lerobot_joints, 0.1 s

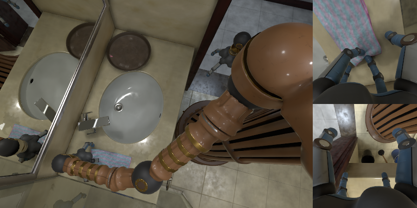R joints -35 -22 4 127 2 -104 -59, 324 -105 875, 0 0 -100, 0 100 0, 195, tips 0 -110 179, 109 0 179, 0 109 179, -109 0 179. L joints -72 -55 90 54 63 -78 -75, 215 877 824, -5 -13 -99, -91 42 -1, 155, tips 0 87 179, 12 -1 178, 0 -87 179, -10 0 178. Torso joints 547. Camera 50 549 1955, 24 -14 -96, -49 -87 1
{"right_j1.pos": -35.1, "right_j2.pos": -22.4, "right_j3.pos": 4.4, "right_j4.pos": 126.8, "right_j5.pos": 1.8, "right_j6.pos": -104.4, "right_j7.pos": -58.6, "right_grip.pos": 100, "right_thumb_x.pos": 0.0, "right_thumb_y.pos": -109.6, "right_thumb_z.pos": 178.9, "right_index_x.pos": 109.4, "right_index_y.pos": 0.0, "right_index_z.pos": 179.0, "right_middle_x.pos": 0.0, "right_middle_y.pos": 109.4, "right_middle_z.pos": 179.0, "right_ring_x.pos": -109.4, "right_ring_y.pos": 0.0, "right_ring_z.pos": 179.0, "left_j1.pos": -71.7, "left_j2.pos": -54.6, "left_j3.pos": 90.0, "left_j4.pos": 54.1, "left_j5.pos": 62.6, "left_j6.pos": -77.6, "left_j7.pos": -74.6, "left_grip.pos": 79, "left_thumb_x.pos": 0.0, "left_thumb_y.pos": 87.3, "left_thumb_z.pos": 178.6, "left_index_x.pos": 12.1, "left_index_y.pos": -0.6, "left_index_z.pos": 178.4, "left_middle_x.pos": -0.2, "left_middle_y.pos": -87.0, "left_middle_z.pos": 178.7, "left_ring_x.pos": -10.1, "left_ring_y.pos": 0.3, "left_ring_z.pos": 177.5, "t1.pos": 546.9}

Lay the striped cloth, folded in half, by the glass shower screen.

{"right_j1.pos": -35.1, "right_j2.pos": -22.4, "right_j3.pos": 4.4, "right_j4.pos": 126.8, "right_j5.pos": 1.8, "right_j6.pos": -104.4, "right_j7.pos": -58.6, "right_grip.pos": 100, "right_thumb_x.pos": 0.0, "right_thumb_y.pos": -109.6, "right_thumb_z.pos": 178.9, "right_index_x.pos": 109.4, "right_index_y.pos": 0.0, "right_index_z.pos": 179.0, "right_middle_x.pos": 0.0, "right_middle_y.pos": 109.4, "right_middle_z.pos": 179.0, "right_ring_x.pos": -109.4, "right_ring_y.pos": 0.0, "right_ring_z.pos": 179.0, "left_j1.pos": -71.7, "left_j2.pos": -54.6, "left_j3.pos": 90.0, "left_j4.pos": 54.2, "left_j5.pos": 62.6, "left_j6.pos": -77.6, "left_j7.pos": -74.5, "left_grip.pos": 79, "left_thumb_x.pos": 0.0, "left_thumb_y.pos": 87.7, "left_thumb_z.pos": 178.5, "left_index_x.pos": 3.7, "left_index_y.pos": 0.1, "left_index_z.pos": 173.7, "left_middle_x.pos": -0.2, "left_middle_y.pos": -86.6, "left_middle_z.pos": 178.7, "left_ring_x.pos": -3.6, "left_ring_y.pos": 0.1, "left_ring_z.pos": 174.1, "t1.pos": 546.9}
